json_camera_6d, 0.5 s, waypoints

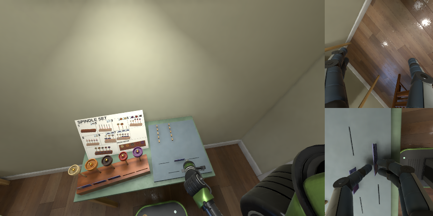R 171 393 814, 17 46 87, 19 85 -49, 11, tips 0 -24 145, 12 5 144, -12 4 144. L -752 670 595, -33 41 85, 67 74 -9, 126, tips 0 75 145, 12 -74 147, -12 -74 147. Base. Head -9 49. Camera 1717, 0 -66 -75
{"right": {"position": [0.171, 0.393, 0.814], "rotation": [0.967, -0.251, -0.053, 0.194, 0.851, -0.489], "gripper": 0.011, "thumb": [0.000, -0.024, 0.145], "index": [0.012, 0.005, 0.144], "middle": [-0.012, 0.004, 0.144]}, "left": {"position": [-0.752, 0.670, 0.595], "rotation": [0.662, -0.540, 0.520, 0.672, 0.735, -0.091], "gripper": 0.126, "thumb": [0.000, 0.075, 0.145], "index": [0.012, -0.074, 0.147], "middle": [-0.012, -0.074, 0.147]}, "base": [0.000, 0.000, 0.000], "head": [-0.152, 0.850]}

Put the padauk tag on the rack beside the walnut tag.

{"right": {"position": [0.170, 0.396, 0.821], "rotation": [0.967, -0.250, -0.052, 0.194, 0.851, -0.488], "gripper": 0.009, "thumb": [0.000, -0.022, 0.146], "index": [0.012, 0.003, 0.143], "middle": [-0.012, 0.003, 0.143]}, "left": {"position": [-0.752, 0.670, 0.595], "rotation": [0.662, -0.539, 0.521, 0.671, 0.736, -0.091], "gripper": 0.126, "thumb": [0.000, 0.075, 0.145], "index": [0.012, -0.074, 0.147], "middle": [-0.012, -0.074, 0.147]}, "base": [0.000, 0.000, 0.000], "head": [-0.152, 0.850]}
